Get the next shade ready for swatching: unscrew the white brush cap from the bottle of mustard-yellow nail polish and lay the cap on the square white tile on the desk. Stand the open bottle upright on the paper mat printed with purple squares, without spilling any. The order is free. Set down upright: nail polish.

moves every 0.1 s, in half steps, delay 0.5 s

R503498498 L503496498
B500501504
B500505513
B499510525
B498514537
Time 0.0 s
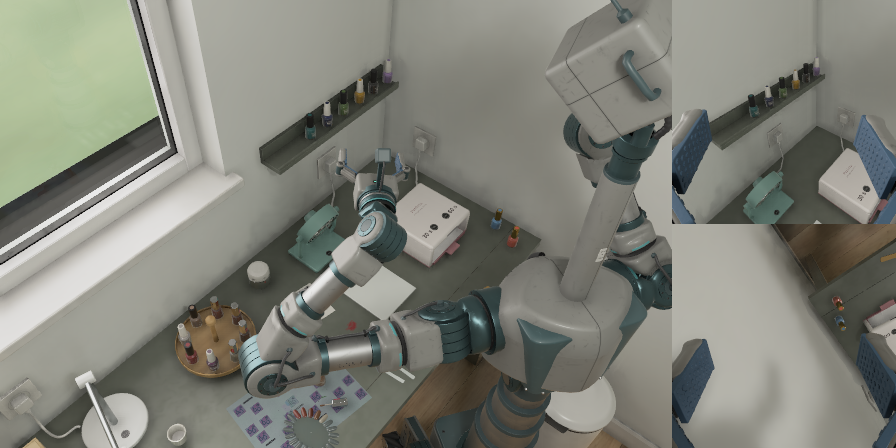C548 R692702500500600500403500475096e626686476 L516689463497506600599513502096e469741381

B498518548
B497522558
B496524565
B496525570
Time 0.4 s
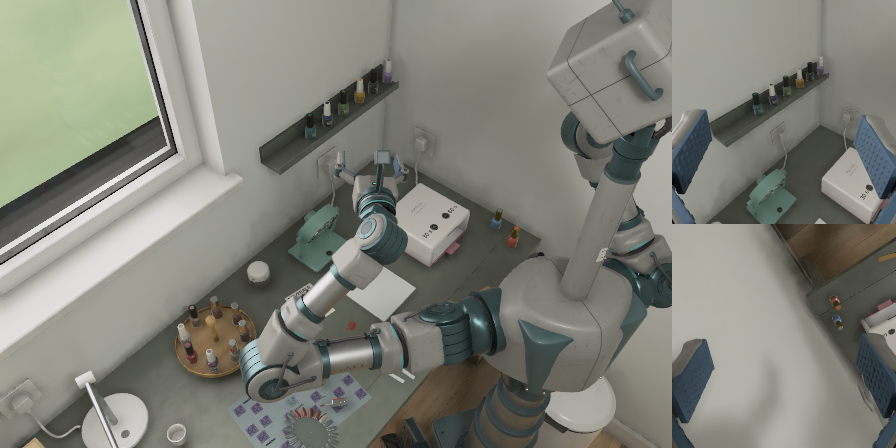C548 R689703502500600500404500472096e624686476 L515689461494506600599514505096e469741379

B496527574
B496527575
B496526574
B496525571
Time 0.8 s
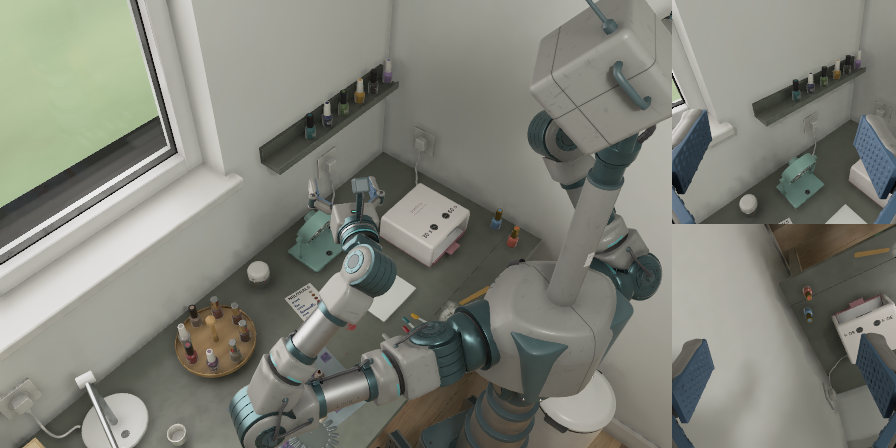C548 R665703510500600499409500458096e607687474 L500689441478506597597513521096e467742356

B497524565
B497521557
B497517547
B498513537
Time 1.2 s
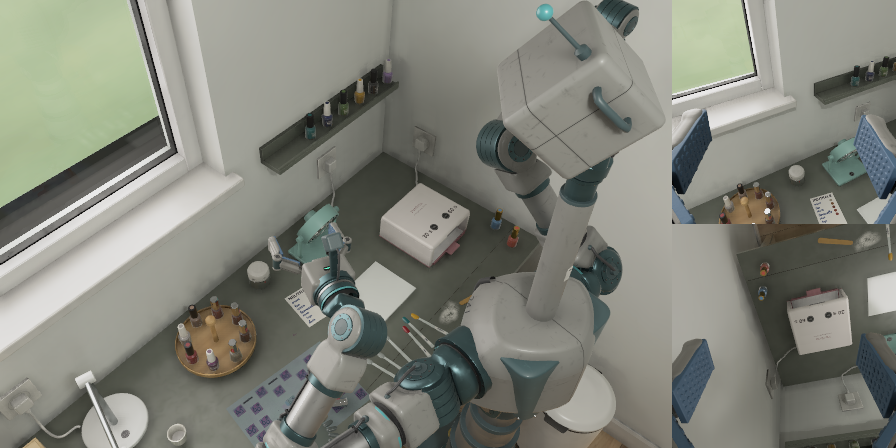C548 R630702514501600500421500438096e582687467 L484689409457506590590513542096e473742320

B499509524
B500504512
hold
hold
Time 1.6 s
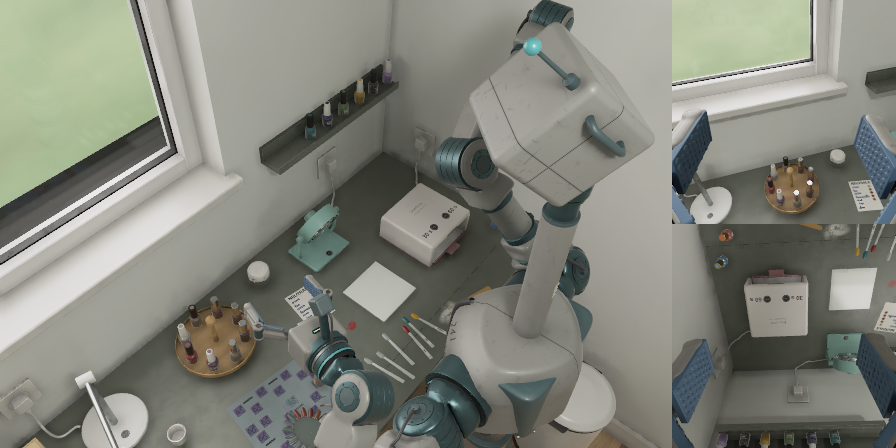C548 R600702511501600500435501424096e562686456 L477689381441506580580513558096e484741290

hold
hold
hold
hold
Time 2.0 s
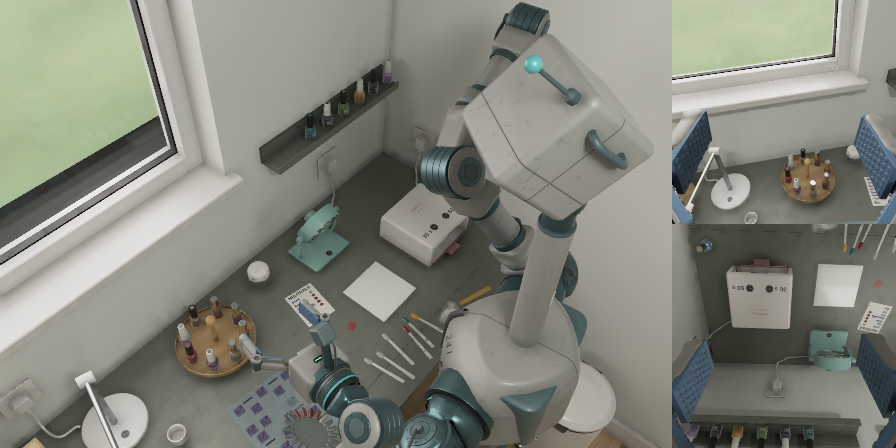C548 R591702509501600500439501420096e555686451 L476689371436506576576513563096e492740277

hold
hold
hold
R503504518499490496500
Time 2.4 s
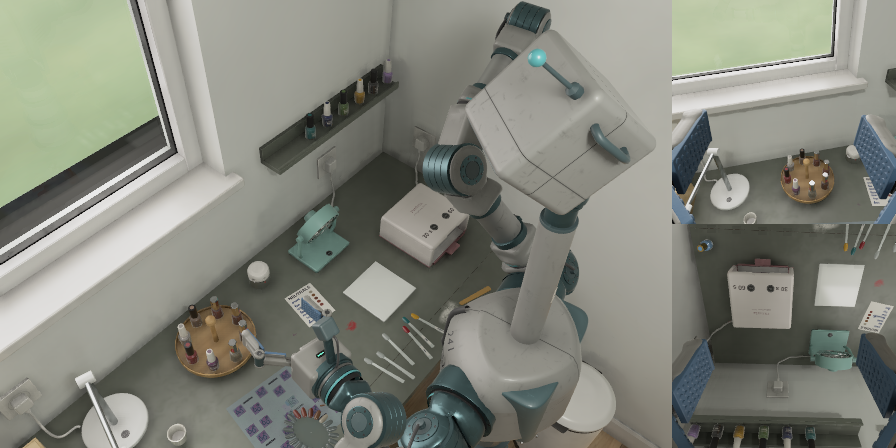C548 R592703510500600500439500420096e555686451 L477689373436506576576513563096e491741278

R503512538498480487500
R503524565494464475500
R499532587491450464496
R500534592489446458500e484528546
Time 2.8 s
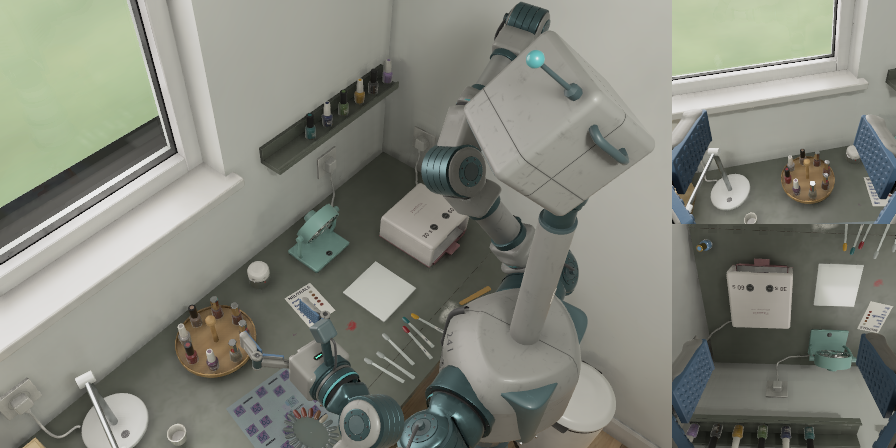C548 R591702509501600500439500420096e554687450 L476689372436506576576513563096e490741279

R501532586485446452497e481534541
R500526574481448447500
R499522567478452446500
R497518561474456444500
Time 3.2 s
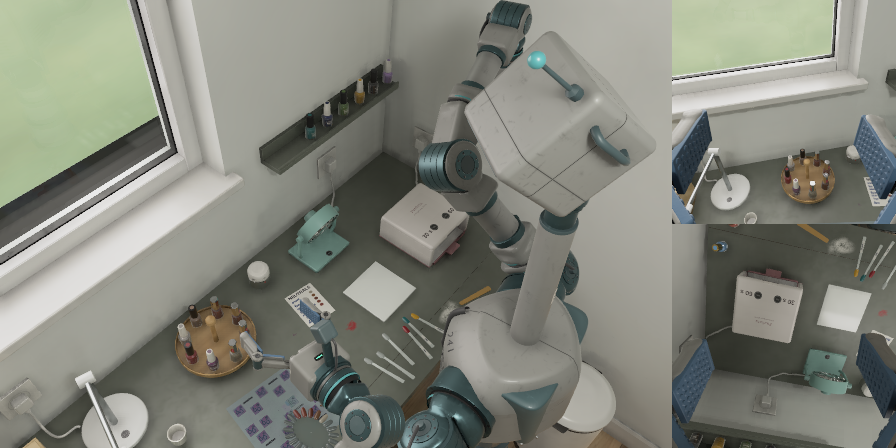C548 R591706520515599498458504409096e554688455 L477689372436506576576513563096e490741279

R498516556474460440497
R499514550471464437500e465566520
R499512546469468436500
R498510541467472437500
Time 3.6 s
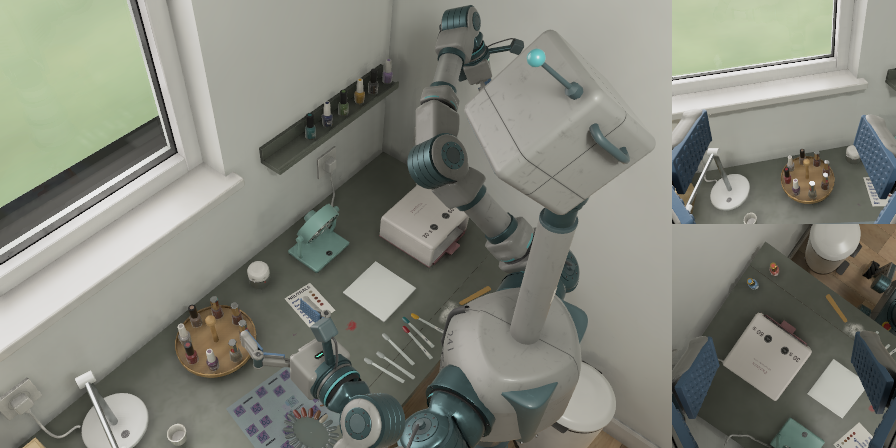C548 R591713538551586497498498400091e550696466 L477689372436506576576513563096e490741279

R497508540467476437497
R495506538464480437500e475574510
R494506536463482435500e478576506
R495506534461486437500e481578504
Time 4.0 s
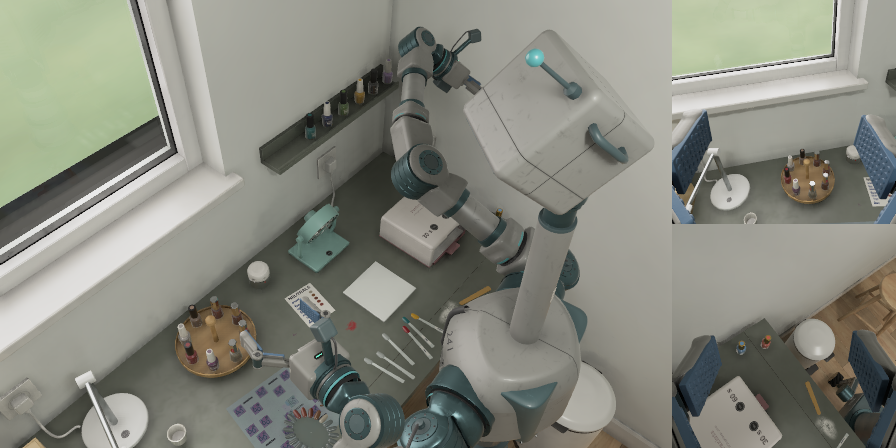C548 R590717550584554500520470407088e543709472 L476689372436506576576513563096e490741279

R492506530461490437497e484578502
R491504529459492436500e487576502
R491504529459496436500e491574501
R488504528459500436500e495572496
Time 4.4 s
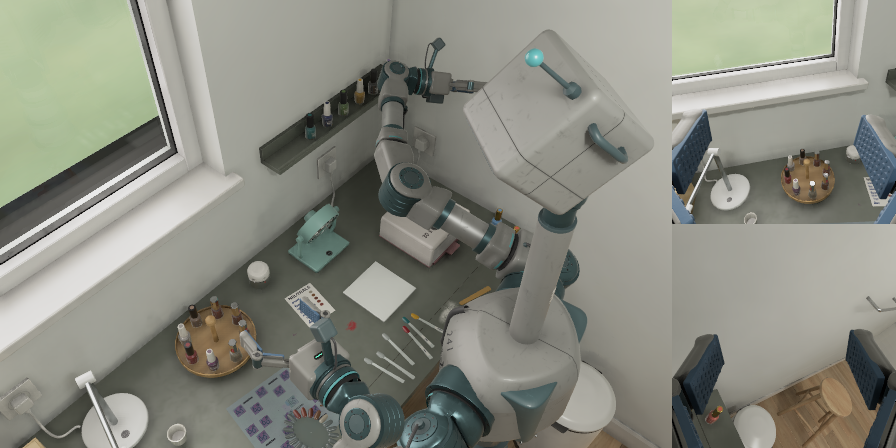C548 R589719558599511507512437423085e537725476 L476689372436506576576513563096e490741279

R486504525457504437496e498570497
R485504521459508436500e500568493
R485504521460508435500e501566492
R484504519461510437500
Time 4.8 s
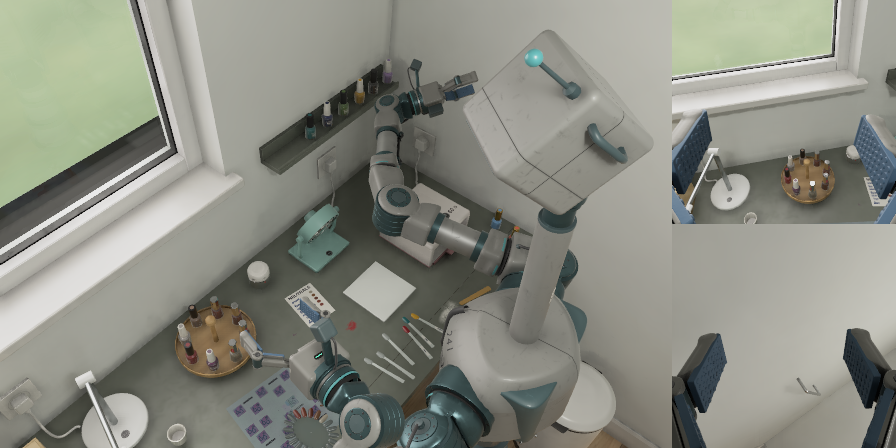C548 R586720565593467517481417447082e533741476 L476689372436506576576513563096e490741279

R483504517463514435497
R482504516466514433500
R481504514469514434500e517570493
R479504512471516432500e521568495
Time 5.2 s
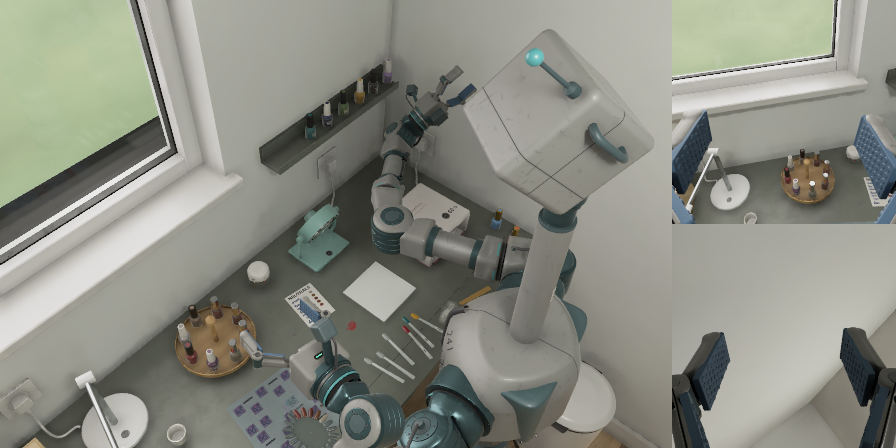C548 R582721571570435530439424477078e533756475 L477689372436506576576513563096e490741279

R478504511474516430496e528572502
R478508511477516430500e536576506
R478508511481516430500e541568512
R477506509484514427500e543556518
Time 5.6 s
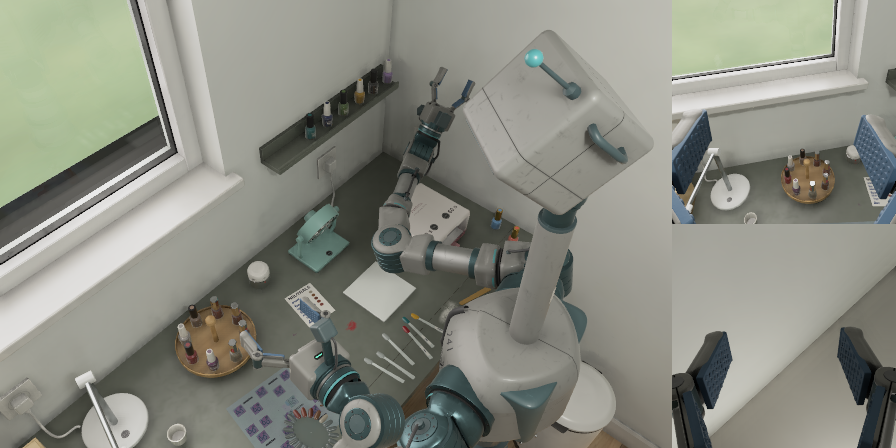C548 R577722575537419546408460503075e535771473 L476689372436506576576513563096e490741279

R476508508486514426497e539544523
R474510509490514425500e538532529
R474510509495514425500e539524533
R473510507499512424500
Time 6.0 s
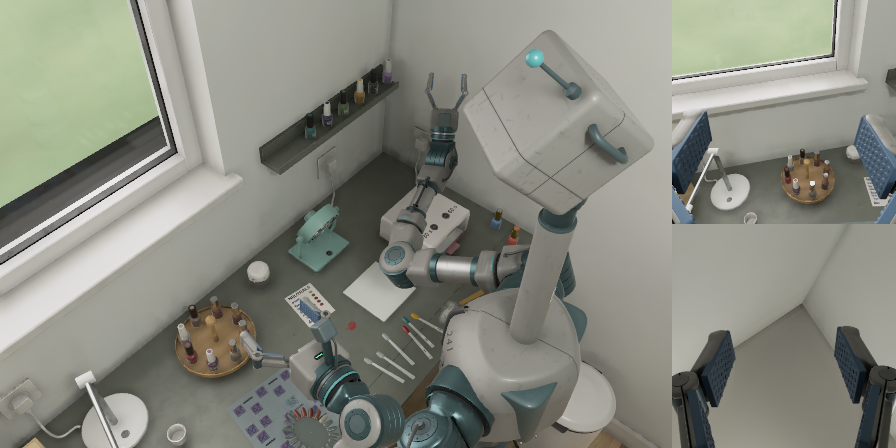C548 R572724577501420560403513519071e541787473 L477689372436506576576513563096e490741279

R471512508502512424496
R471512511508510425500
R471514511510508426500
R469516512515508425500
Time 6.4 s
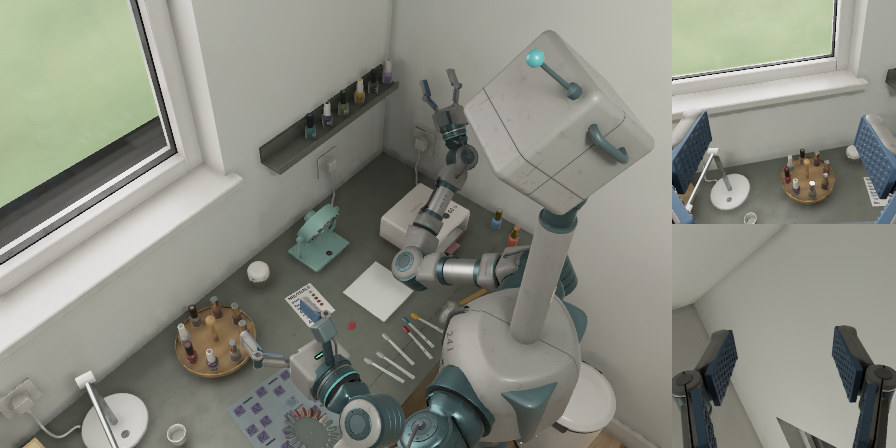C548 R566726579467436570428565526068e549797478 L477689372436506576576513563096e490741279

R466516515519506427496
R466520517521502428500e557500545
R464522519524502428500
R462524523525500430500
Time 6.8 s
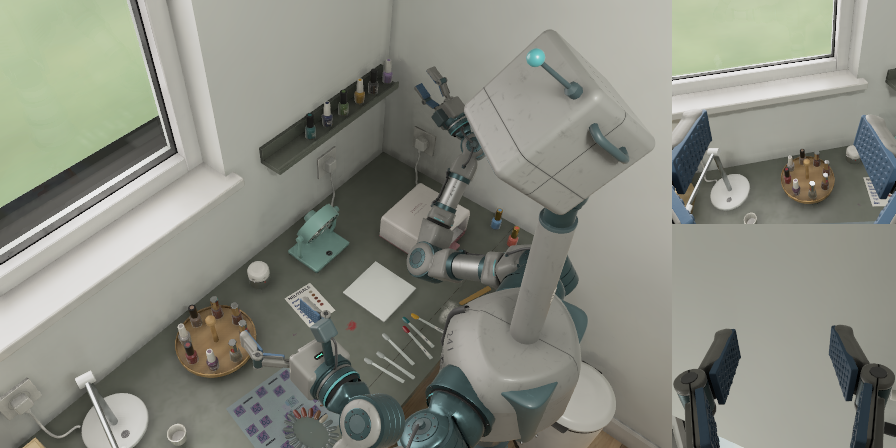C548 R559729581444461573478592533064e560802486 L477689372436506576576513563096e490742279

R460528527527498428495
R460530529528496430500
R459532535531494430500
R457534539531490433500e537466537
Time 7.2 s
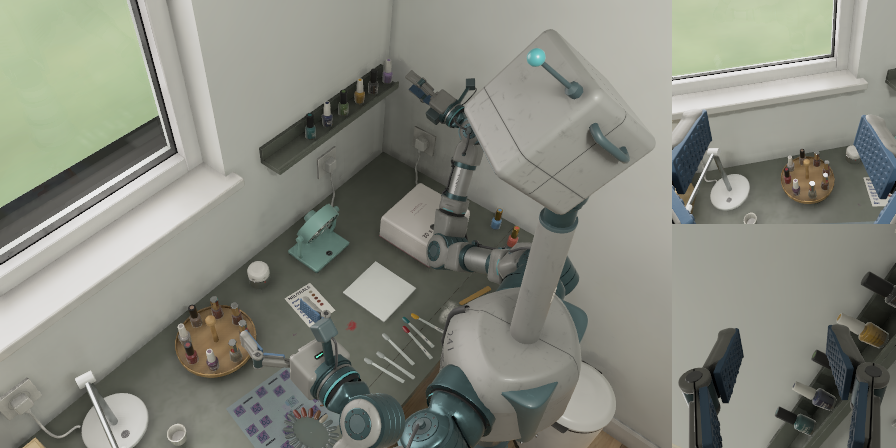C548 R551733585433486573531583545060e573803496 L477689372436506576576513563096e490742279

R459534539528490440500
R471524531520492456500
R484514519513494473497
R493502507508496487500
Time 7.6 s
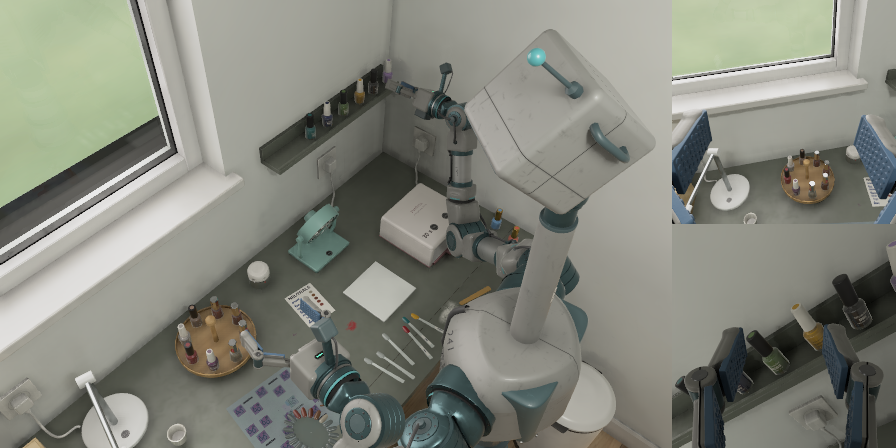C548 R541741591431510572568544559055e587801506 L477689372436506576576513563096e490742279

hold
R502496499
hold
hold
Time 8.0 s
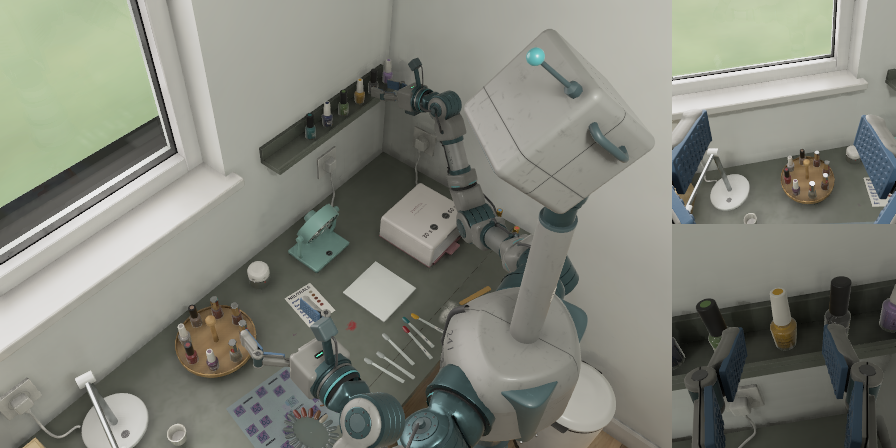C548 R533748600434525571574504567055e593793513 L477689372436506576576513563096e490742279

hold
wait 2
R502492496
hold
hold
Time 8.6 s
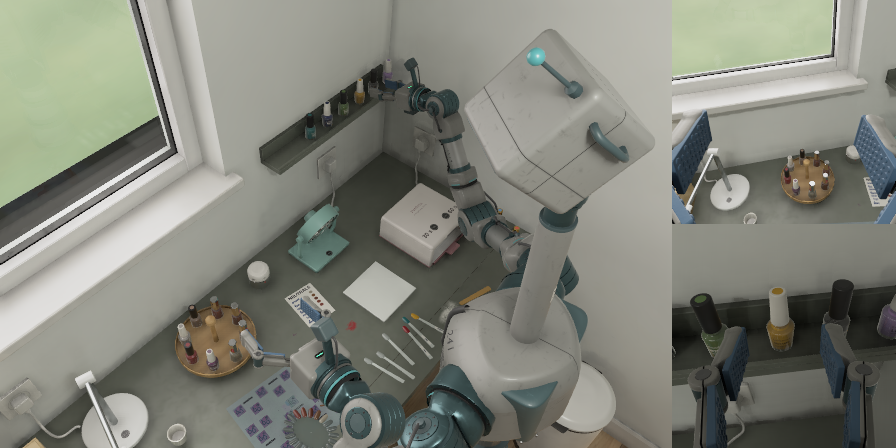C548 R533748600434526571573500568052e594792514 L477689372436506576576513563096e490742279

hold
R496508505
R488522511
R477542519
R468552528
R463548534
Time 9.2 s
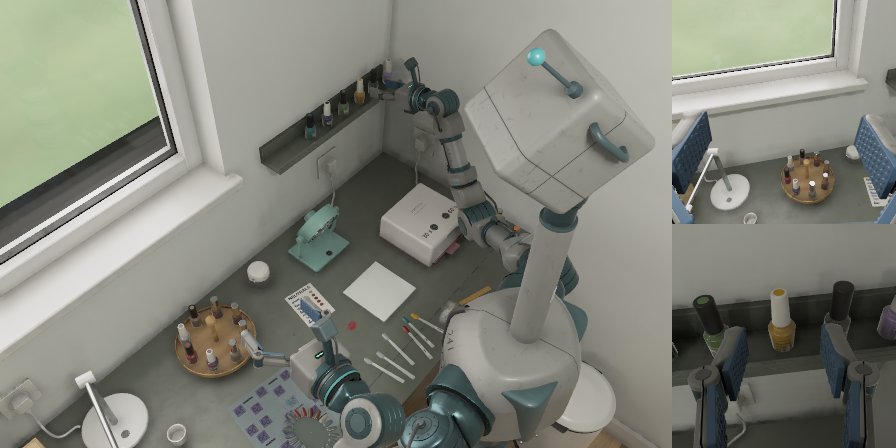C548 R533748600434526571573500568052e594792514 L477689372436506576576513563096e490742279

R464532536e469486498
R465518533
R468510528
R479506522
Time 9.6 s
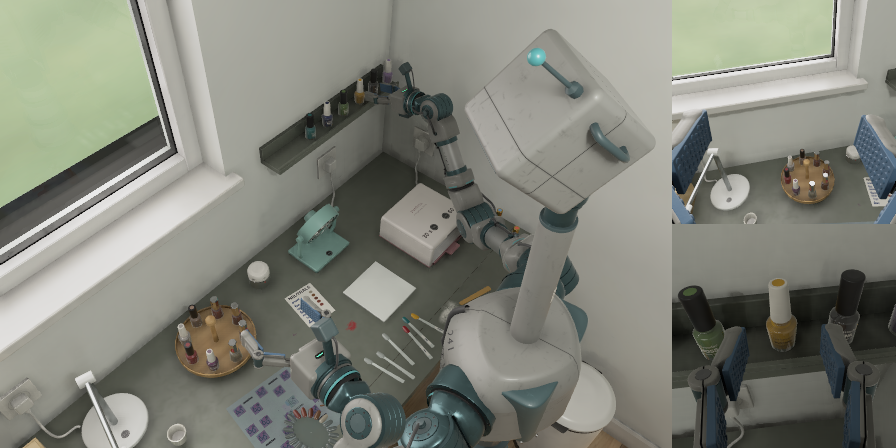C548 R529755604434526571573500568052e593793513 L477689372436506576576513563096e490742279

R488502514
R496496505
hold
hold
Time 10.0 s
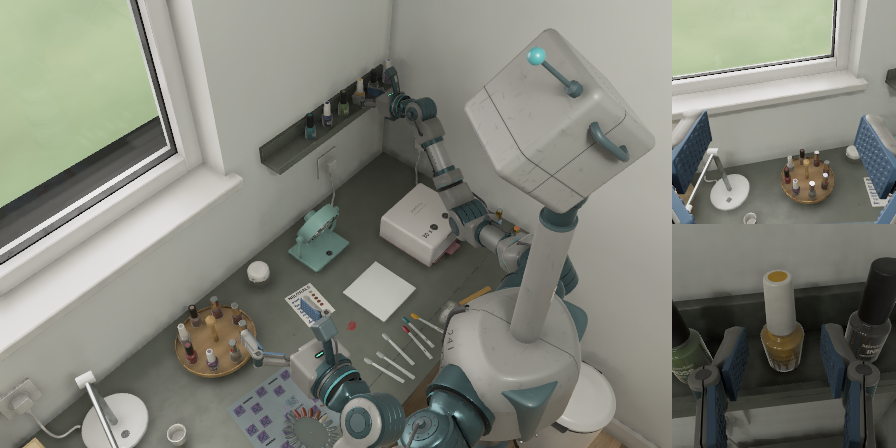C548 R520763612434526571573500568052e588791513 L477689372436506576576513563096e490742279

R502496499500500500460
R502498499500500500460
R502496499500500500460
R503496498500500500460
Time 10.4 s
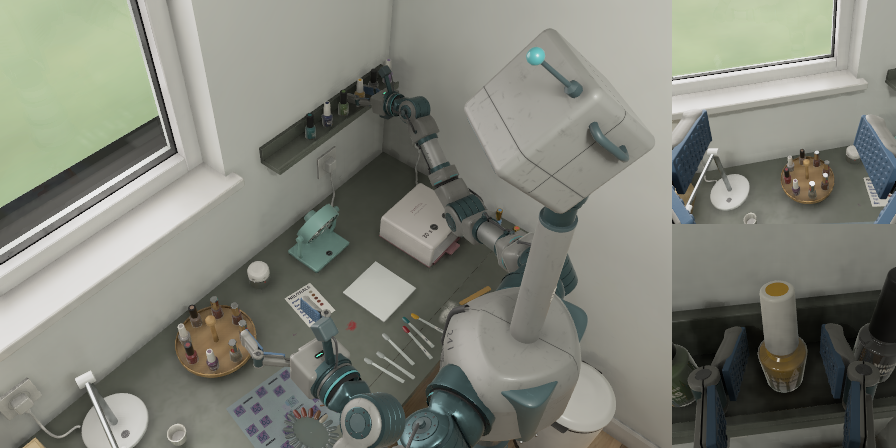C548 R518764615434526571573500568052e585787514 L477689372436506576576513563096e490742279

hold
hold
R502490499
R502482499
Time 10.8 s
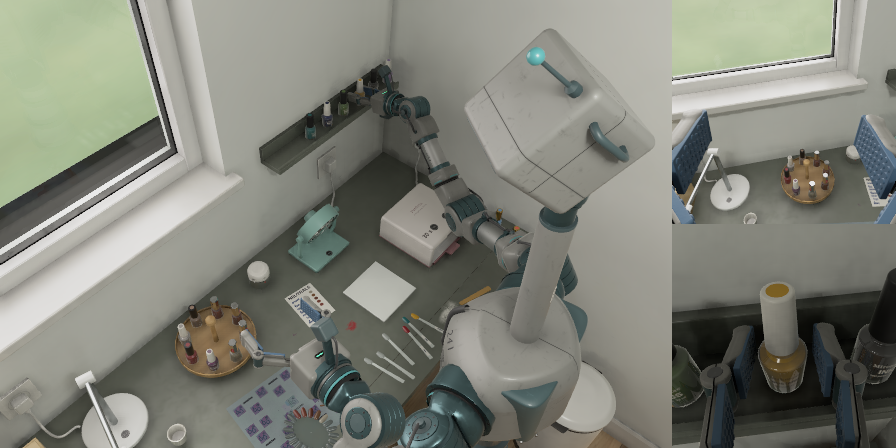C548 R518764615434526571573500568032e585787514 L477689372436506576576513563096e490742279

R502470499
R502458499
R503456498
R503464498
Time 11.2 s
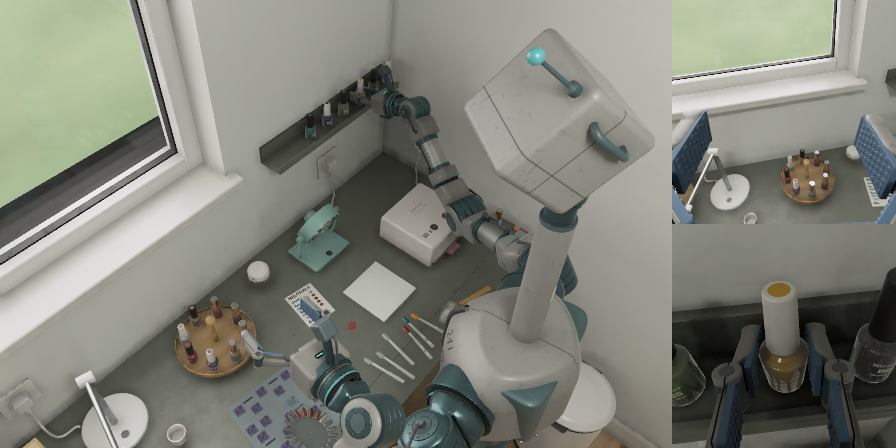C548 R518764615434526571573500568029e585787514 L477689372436506576576513563096e490742279

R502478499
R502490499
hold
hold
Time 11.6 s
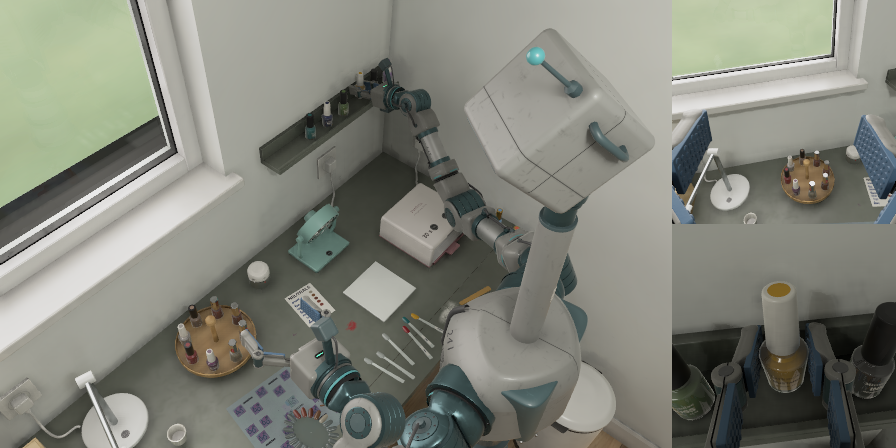C548 R518757615434526571573500568030e585784515 L477689372436506576576513563096e490742279

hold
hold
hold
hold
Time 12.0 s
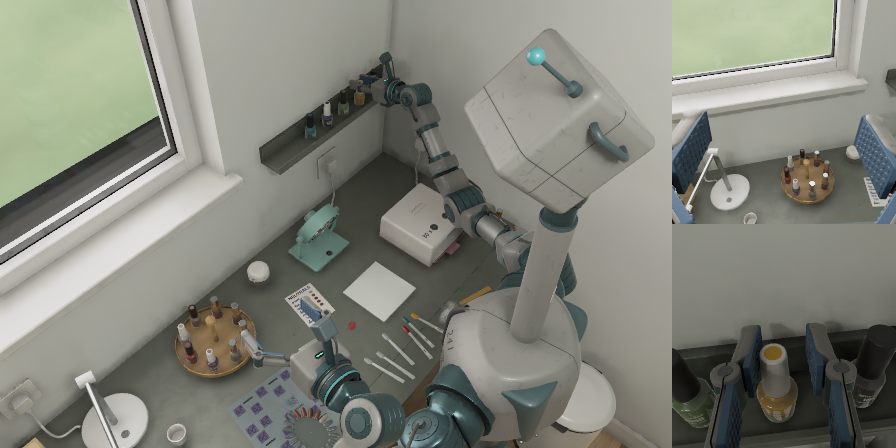C548 R518753615434526571573500568031e584781516 L477689372436506576576513563096e490742279

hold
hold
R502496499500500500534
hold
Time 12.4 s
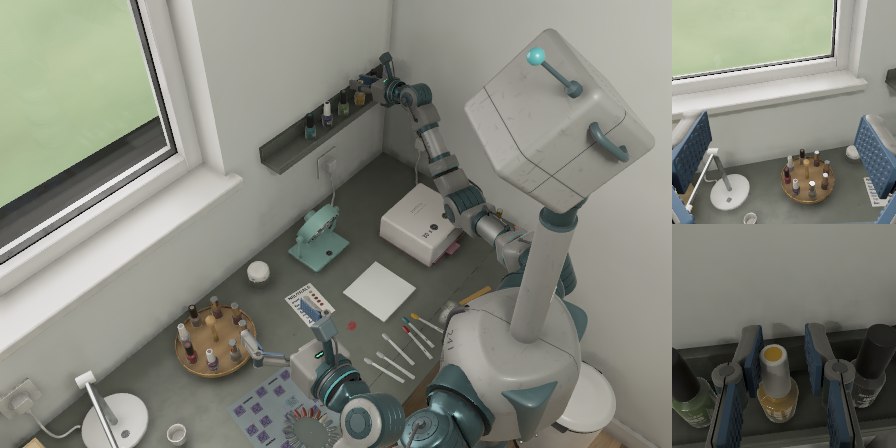C548 R518753615434526571573500568024e584781516 L477689372436506576576513563096e490742279

hold
hold
R503498498
R503504498
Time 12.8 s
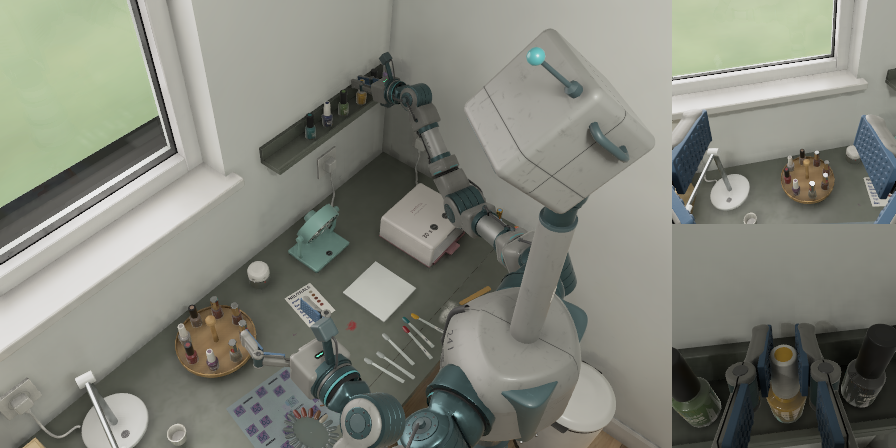C548 R518753615434526571573500568016e584781516 L477689372436506576576513563096e490742279

R506512498
R509524496
R510536493
R508538494
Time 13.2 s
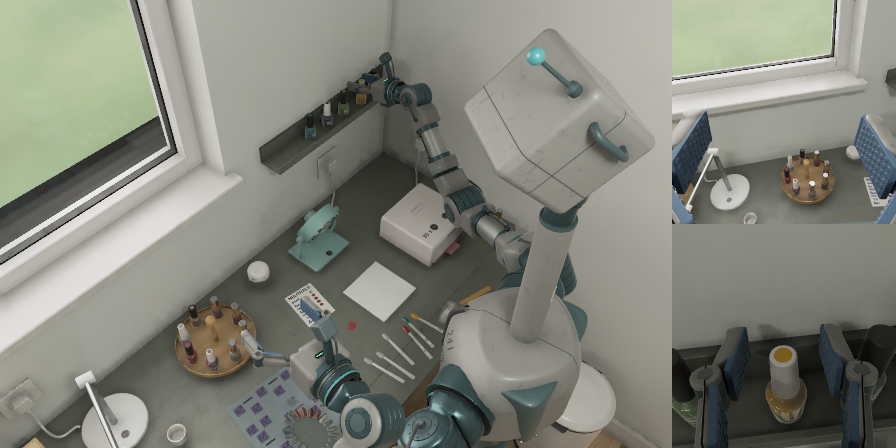C548 R518753615434526571573500568050e584781516 L477689372436506576576513563096e490742279

R508526497
R505510496
R503502498
hold
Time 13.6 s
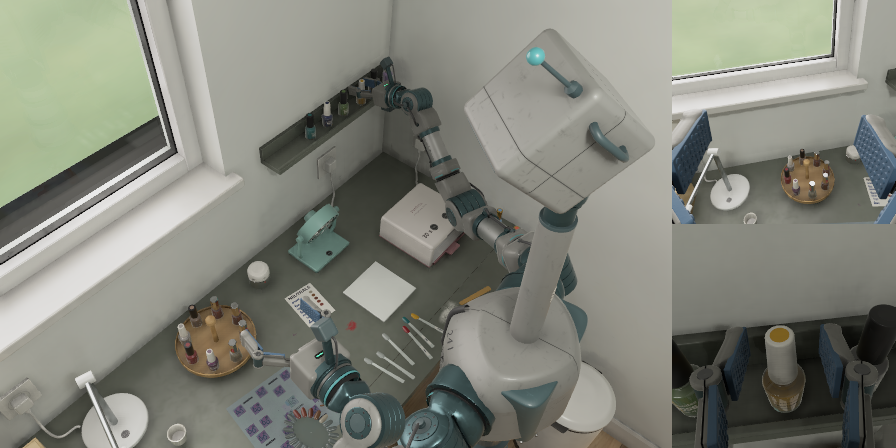C548 R519758614434526571573500568050e585784515 L477689372436506576576513563096e490742279

R502496499500500500460
R502496499500500500460
R502496499500500500460
R502496499500500500469
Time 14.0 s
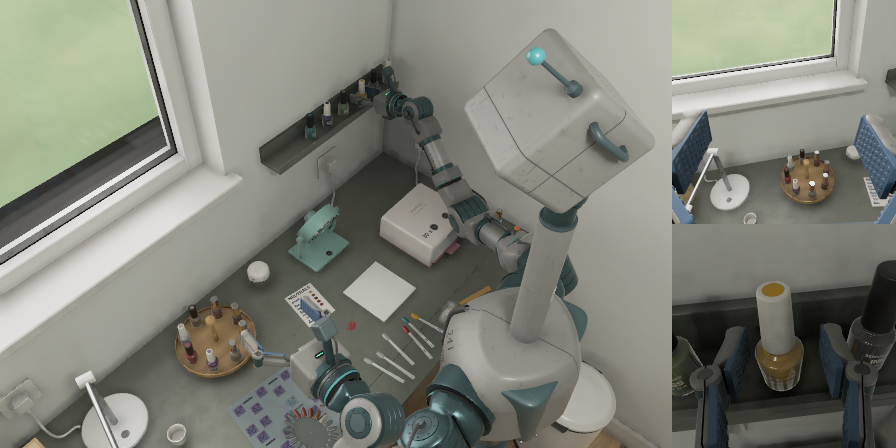C548 R520763614434526571573500568050e588788514 L477689372436506576576513563096e490742279

hold
hold
R503494498
R503486498
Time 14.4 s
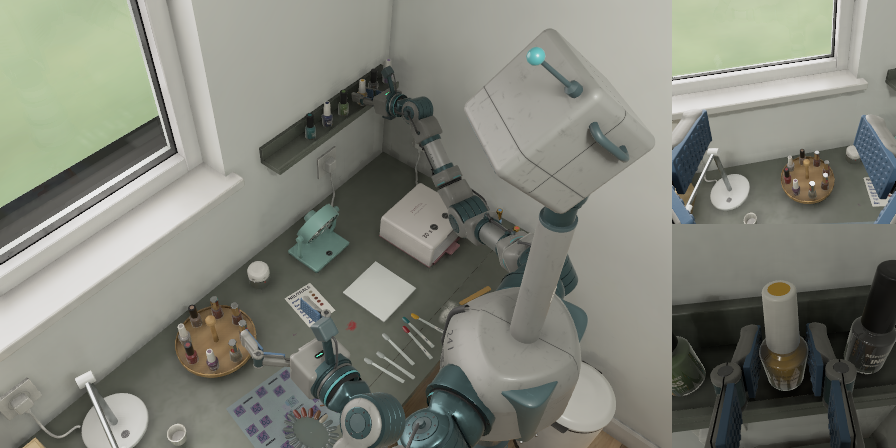C548 R520763614434526571573500568030e588788514 L477689372436506576576513563096e490742279

R503474498
R502462499
R502456499
R502462499
R502474496
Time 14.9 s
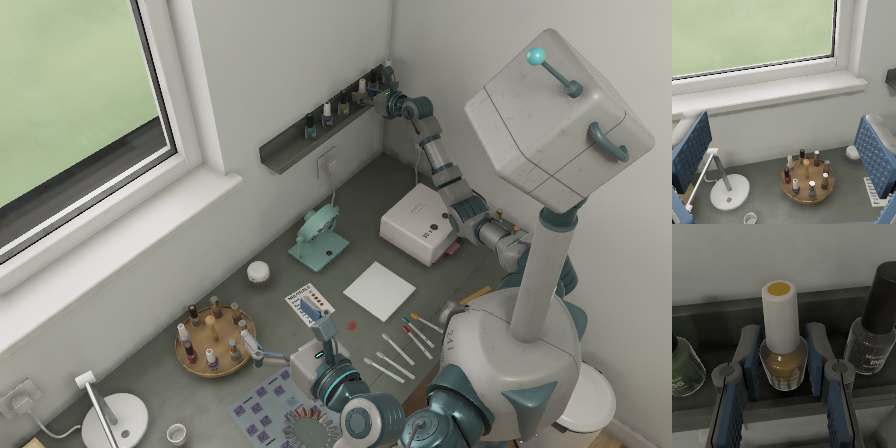C548 R520763614434526571573500568029e588788514 L477689372436506576576513563096e490742279

R503486498
hold
R502496499
hold
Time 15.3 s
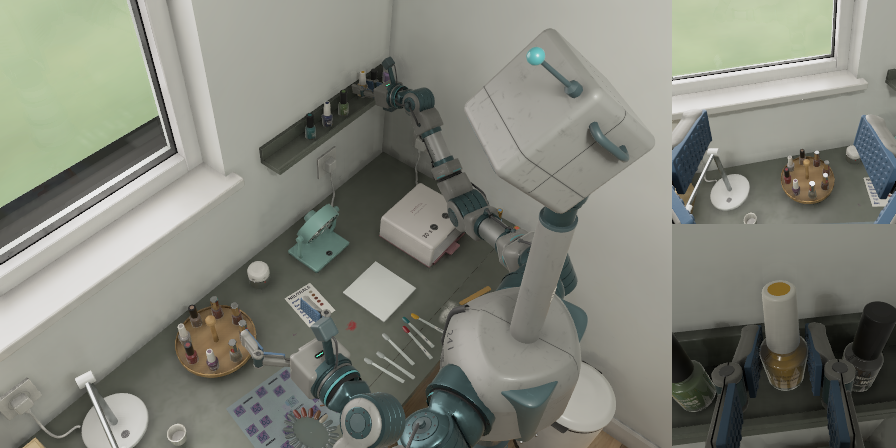C548 R520755614434526571573500568029e587784515 L477689372436506576576513563096e490742279

R505496494 L499496498500502500500
R514496485 L487494502502510499500
R530498473 L471494511502520499493
R546498454500496500500 L451498528502534499500
R557498439500488500500 L440504544498544501490
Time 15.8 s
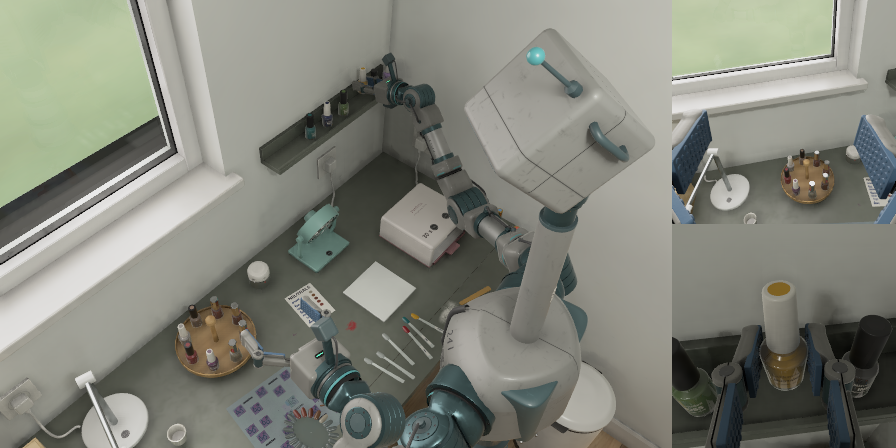C548 R520754614434526571573500568029e586783516 L477689372436506576576513563096e490742279

R554500431498476501500e555540490 L444512558495546506500
R543504429498466501500e550532491 L457516571494544512495
R528508426500462500500e545526490 L472518580492540516500
R512512422500460500500e535524490 L483520589490538520496
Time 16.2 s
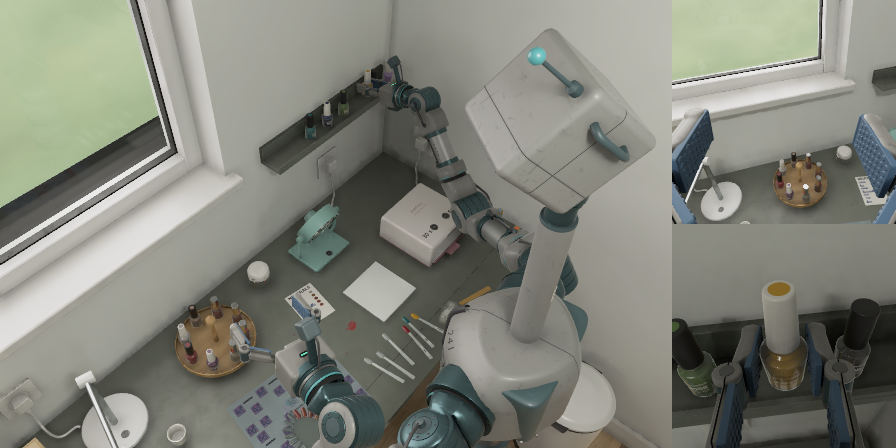C548 R524753609434526571573500568029e589786515 L472688375445506583583512554090e484746283

R495516422500460500500e521522488 L495520592490538524500
R485520425498460501500e511520487 L507522591490536527496
R479520424498460501500e503518488 L516522590490534530500
R477520420500460500500e498516487 L525522588489534533496
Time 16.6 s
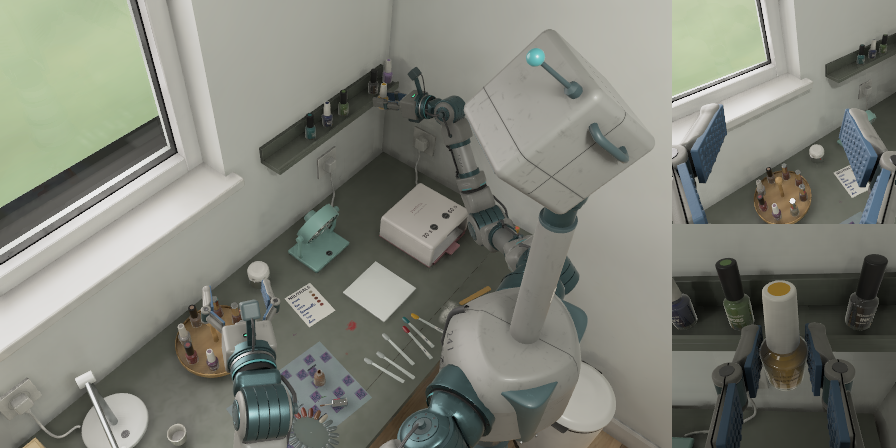C548 R534754594422526557559500580029e601796513 L460692389476509597596519522079e473755295

R475520422500460500500e493514487 L531524584490532534500
R475520424500462500500e490512490 L534526581490532537496
R475520422501460502500e487512489 L539528581489534540500
R475520422500460503500e485510489 L542528575489534540496
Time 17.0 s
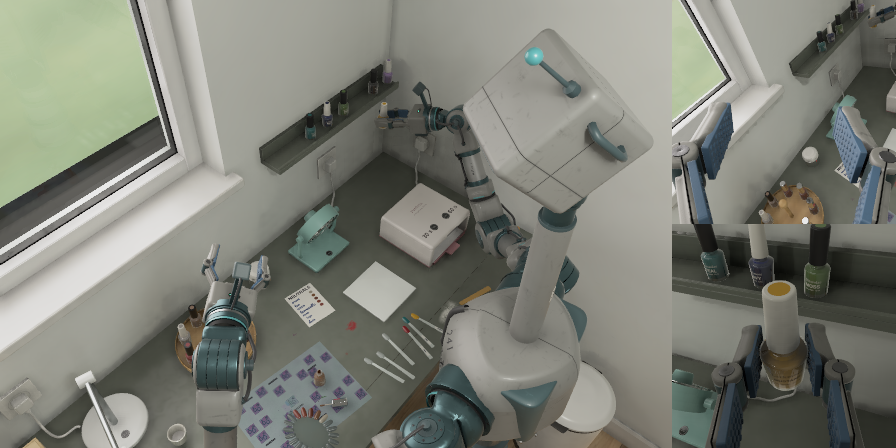C548 R532759577409526533534500594029e607801510 L459697409502515599592538492071e462759315

R475520422498460501500e483510490 L546534570489534543500
R475520422500462500500e480508492 L548536566490534544495
R475520422500462500500e479506491 L547540562491536546500
R475520422500460500500e476504490 L545542559491538546496
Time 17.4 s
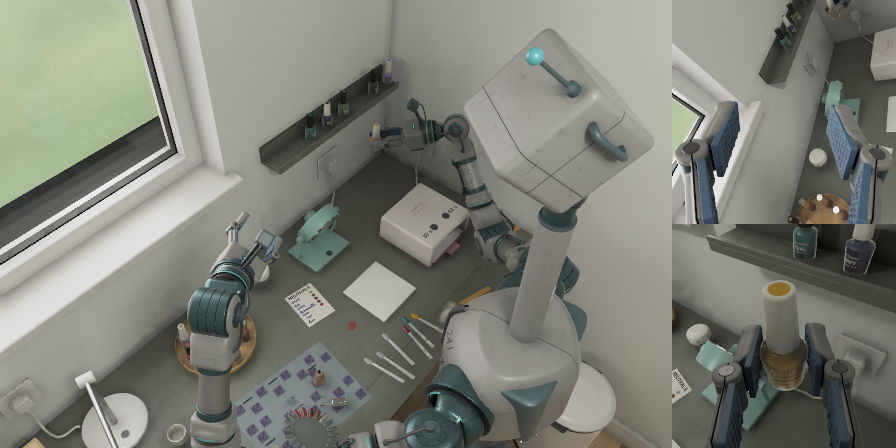C548 R526764560404526507507500600029e607805507 L465703429522526594573559466062e456758336

R477520420500460500500e471504491 L542544551490538547500
R477520420500462500500 L540548545490538547496
R475518422500462500500 L535548539490538544500
R475518422500462500500 L531550532489540543495
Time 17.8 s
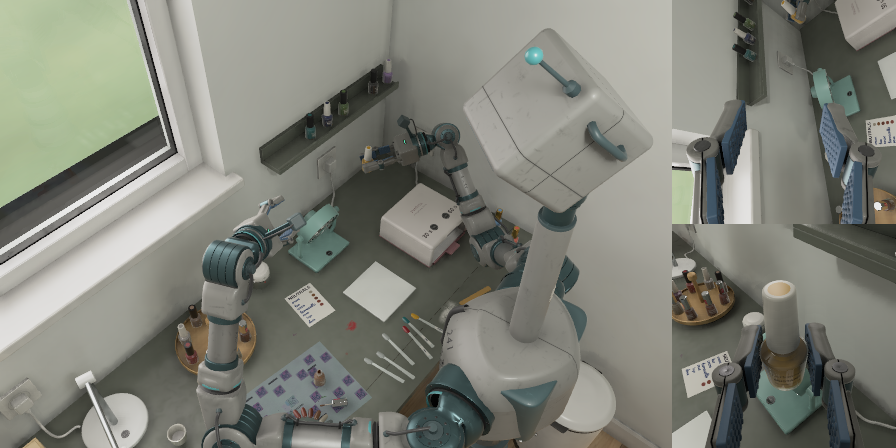C548 R520770544406526479478500598029e604808504 L475711445534543584539575446053e455755354

R476520423500462500500 L527550527489542543500
R478520425500462500500 L522552524489542543496
R476518423501462502500e476492500 L518552521489542540500
R478518422501464502500e482488506 L517554520488544538500
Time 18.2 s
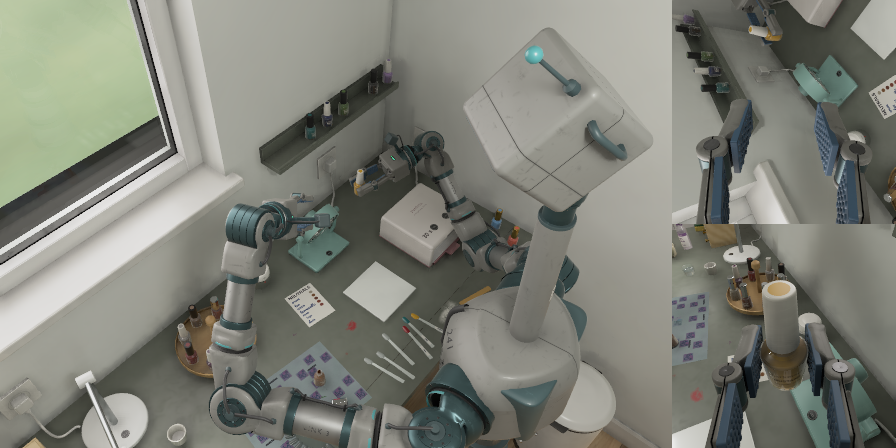C548 R514775528416526453452500588029e599809502 L484722457538562569493576435045e458751368

R479520424500464500500e479486505 L515556517485546538500e515472531
R479520426500464500500e472484506 L513558515484546536500e514456522
R479520426500464500500e466482505 L509558516485546533500e518466529
R478520425500464500500e465478506 L510560517484548532500e524470537
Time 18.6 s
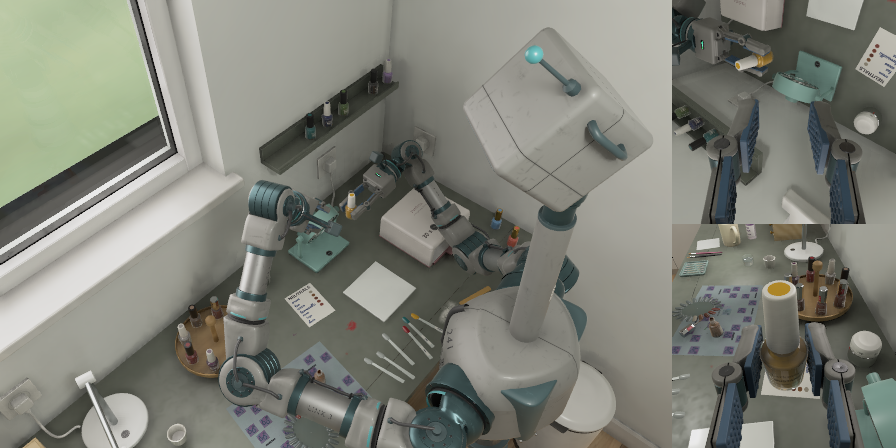C548 R508780511433526431428500570029e592809500 L490735464534579551449561439035e461747379

R480518428502464499500e463472507 L512560521481550531500e530474545
R484516437503470500500e460478499 L514558522481548529500e535480551
R489510454501478502500e468484496 L516556525482548526500e540480552
R493504470500486500500e477488499 L515550524482544523500e540486552
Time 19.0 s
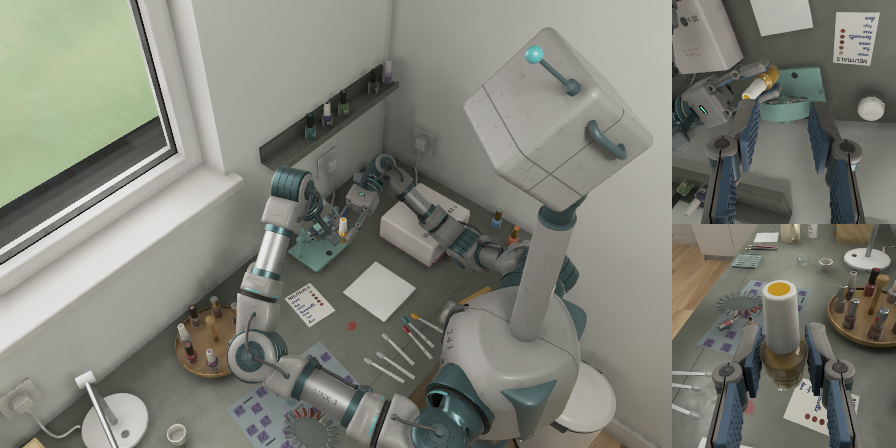C548 R503786495454525415412500547029e588807501 L493748469524592531417536458035e465741386

R498500487 L511532519487530517500
L508518511493518510500
hold
L502500496
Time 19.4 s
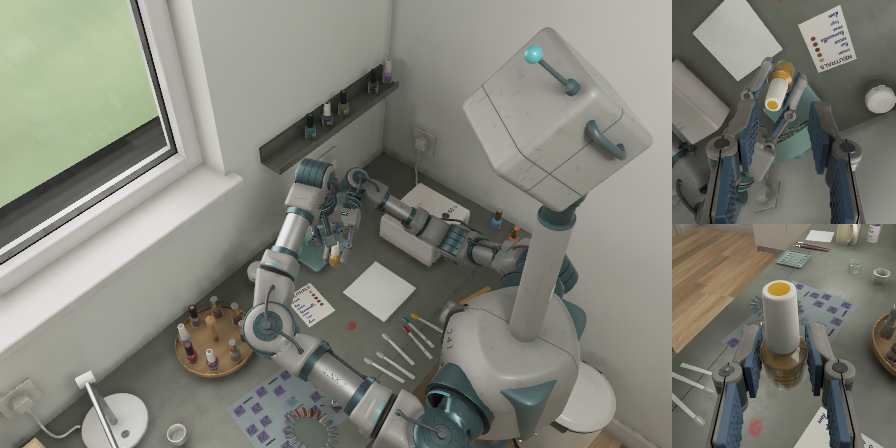C548 R498791481477526406403500524029e581803501 L496762475510599510401511490035e471736395

hold
hold
L500496497
hold
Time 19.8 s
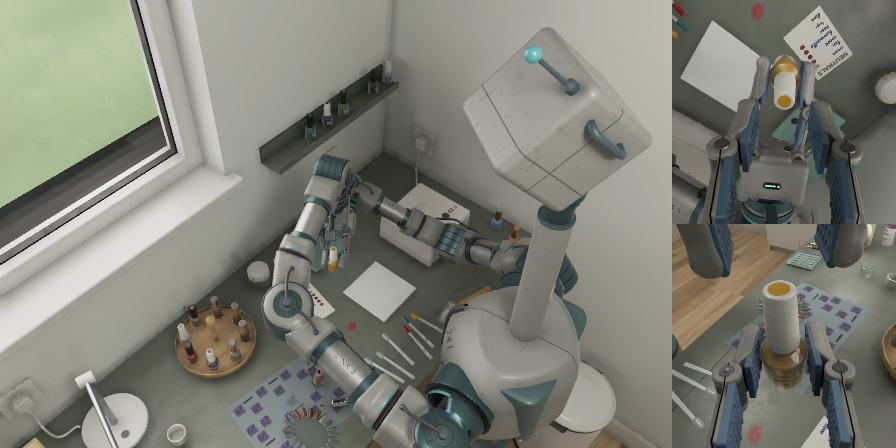C548 R498791479481526405402500520029e578802501 L498770479500600499401501510035e478734404

L501494494
hold
L501494494
hold
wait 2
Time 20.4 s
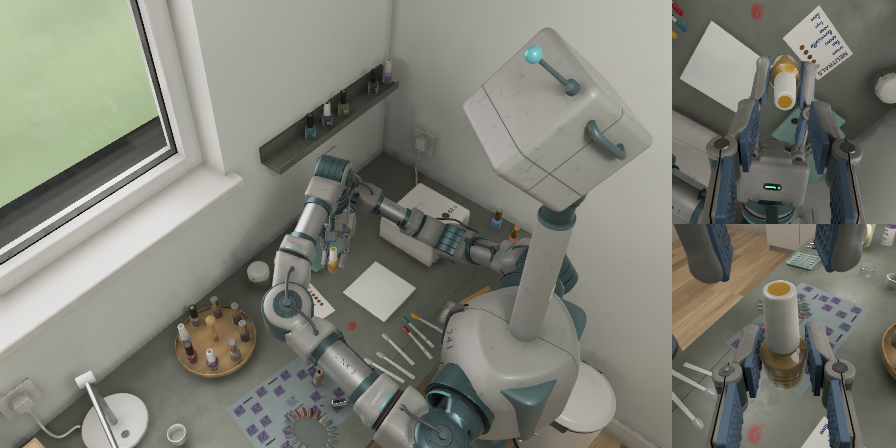C548 R498791478481526405402500520029e578802501 L498770479500600500400500510035e478734404

L504508499
L507520500500502500500
L506530498
L503534498
